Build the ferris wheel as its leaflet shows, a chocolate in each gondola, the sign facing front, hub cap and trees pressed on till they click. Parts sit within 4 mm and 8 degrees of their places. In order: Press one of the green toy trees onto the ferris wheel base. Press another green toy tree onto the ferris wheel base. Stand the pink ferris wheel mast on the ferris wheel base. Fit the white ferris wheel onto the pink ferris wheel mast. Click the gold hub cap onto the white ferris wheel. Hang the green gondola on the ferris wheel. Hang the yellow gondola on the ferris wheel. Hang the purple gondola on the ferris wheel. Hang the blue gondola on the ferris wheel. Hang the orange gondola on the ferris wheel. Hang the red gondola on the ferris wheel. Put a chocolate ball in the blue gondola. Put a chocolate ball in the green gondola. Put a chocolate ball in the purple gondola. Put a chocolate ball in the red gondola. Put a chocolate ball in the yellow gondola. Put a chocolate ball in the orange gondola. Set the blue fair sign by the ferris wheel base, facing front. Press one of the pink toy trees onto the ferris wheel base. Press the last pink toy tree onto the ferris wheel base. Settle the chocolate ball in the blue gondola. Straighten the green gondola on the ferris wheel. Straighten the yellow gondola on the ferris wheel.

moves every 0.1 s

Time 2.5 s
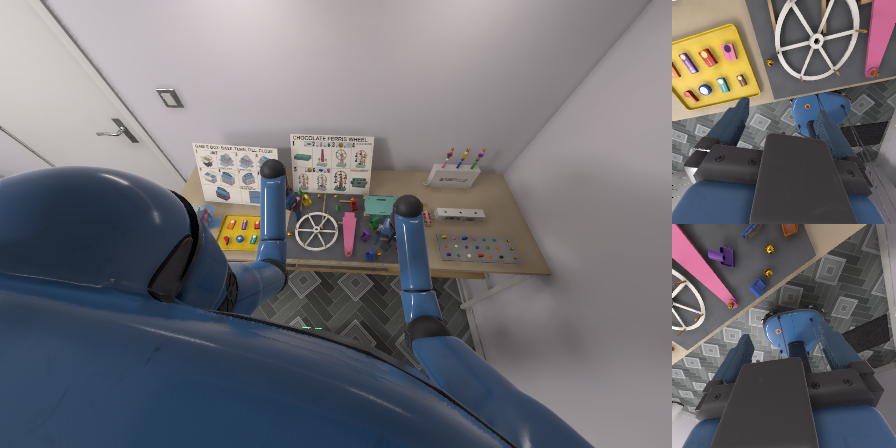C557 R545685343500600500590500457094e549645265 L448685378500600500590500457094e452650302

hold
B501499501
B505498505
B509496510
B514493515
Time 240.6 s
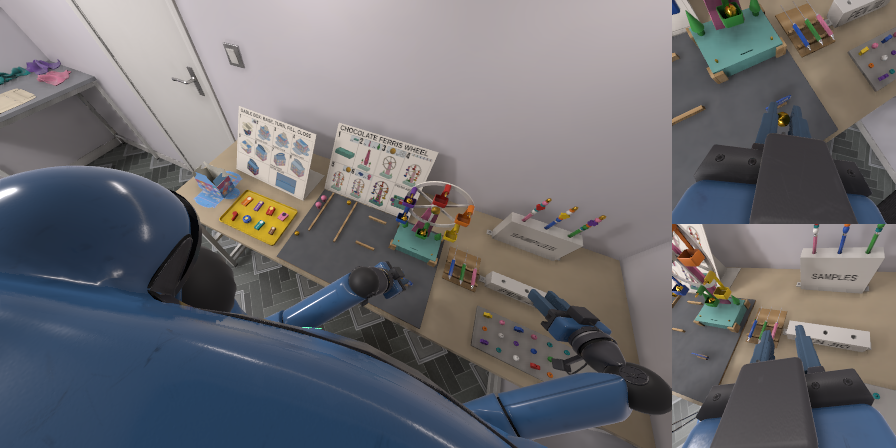C557 R634656294509553584599500489033e559657223 L552678315563571532545501411020e445656263

L517459527503484498500
L517459528503484498500
L517458529502484497500
L518458529502484497500
L519459529503484497500
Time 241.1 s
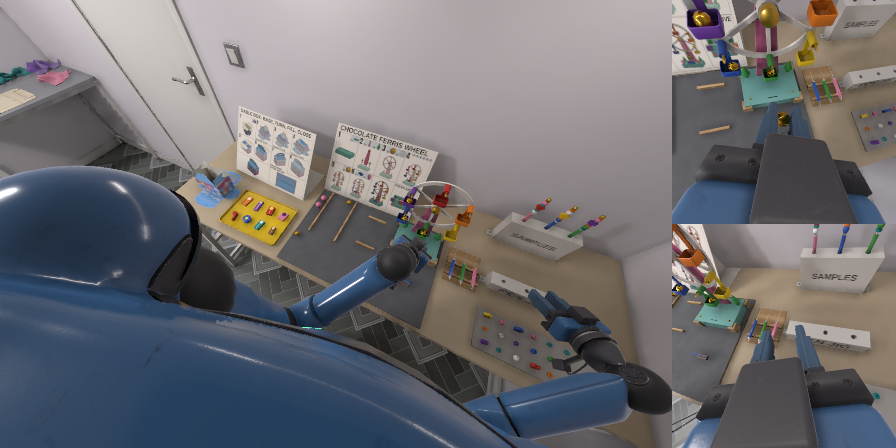C557 R634656294509553584599500489033e559657223 L562655331553566553570502429020e467656273

L518459529503484497500
L516458529502485497500
L515459528502485498500
L515464526502486498500
L515478524502491498500
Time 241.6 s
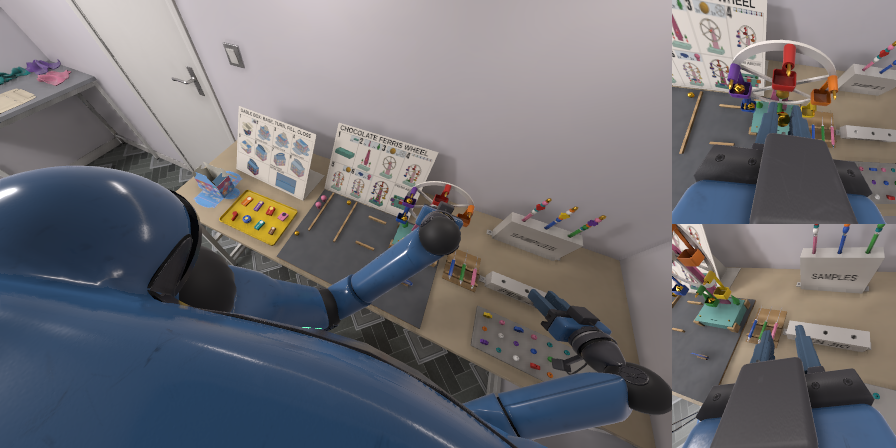C557 R634656294509553584599500489033e559657223 L571633347538561569588500452020e491647282

L513492523501496499500
L507499514
hold
hold
hold
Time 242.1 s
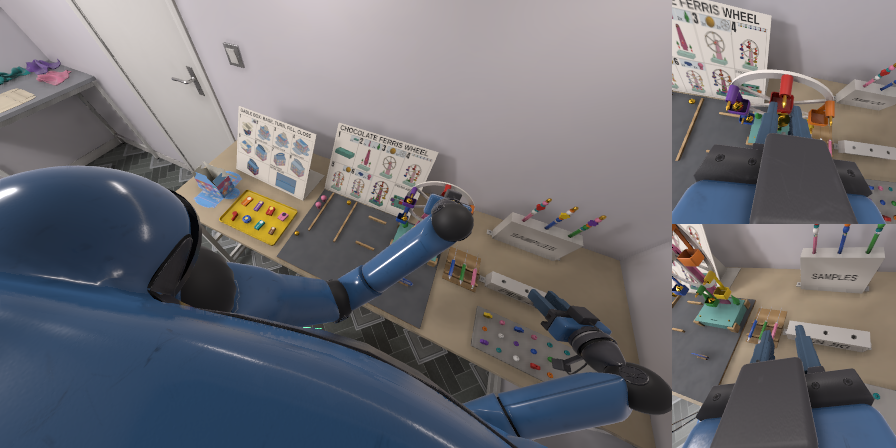C557 R634656294509553584599500489033e559657223 L574631353536561571589500455020e496644286

hold
hold
L504501509
L507502518
L507502518
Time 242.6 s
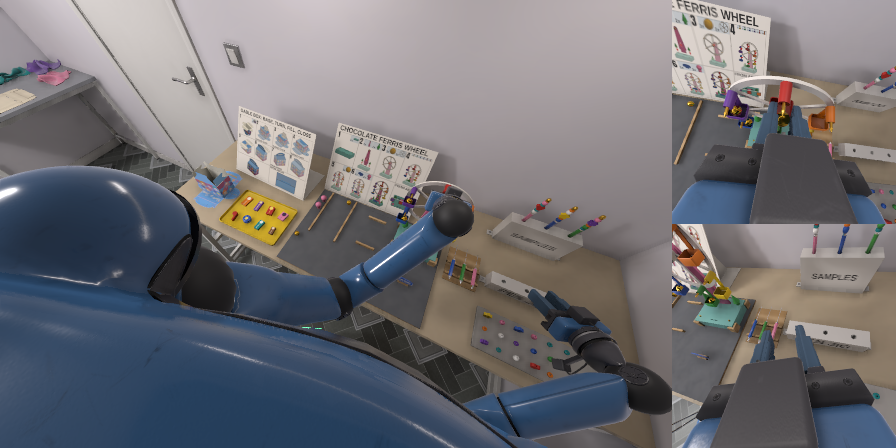C557 R634656294509553584599500489033e559657223 L576631357536561571589500455020e497643288

L506502514
L504503509
L501505504
hold
hold
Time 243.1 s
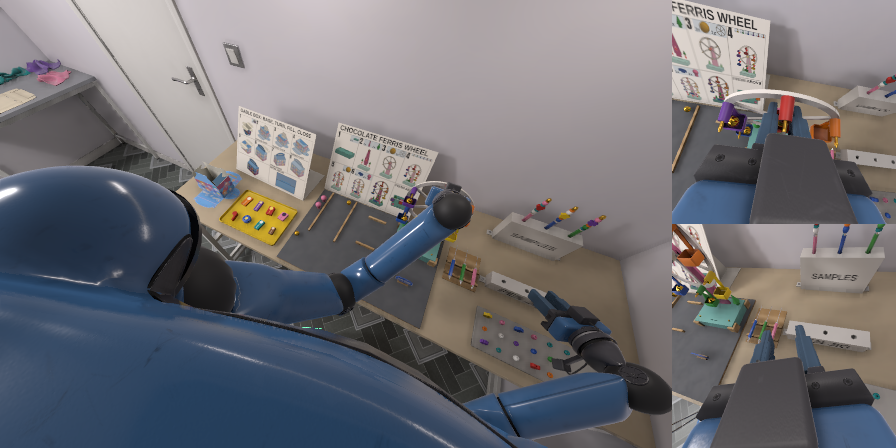C557 R634656294509553584599500489033e559657223 L578633362536561571589500455020e498642289

hold
hold
L500500500500500500516
hold
hold
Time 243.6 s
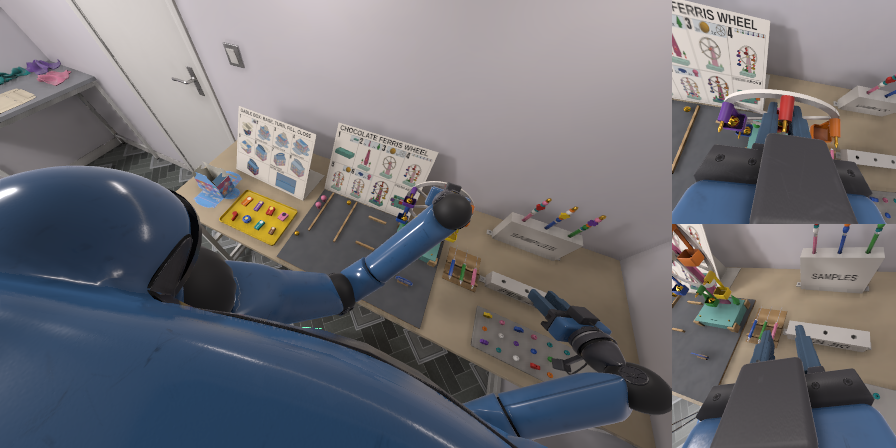C557 R634656294509553584599500489033e559657223 L578633361536561571589500455020e497642289

hold
hold
hold
hold
L500498500
L499496498
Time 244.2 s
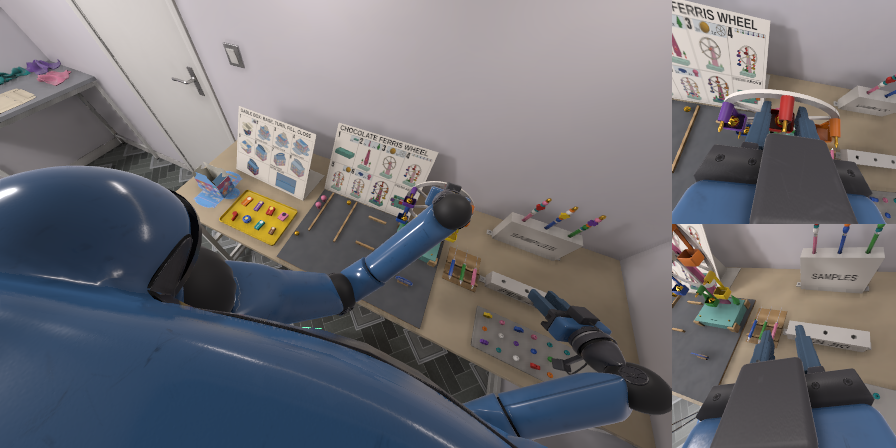C557 R634656294509553584599500489033e559657223 L578633362536561571589500455036e498642290

L495494489
L489494478
L481497474500497500500
L474501476500494500500
L466511488499489500500
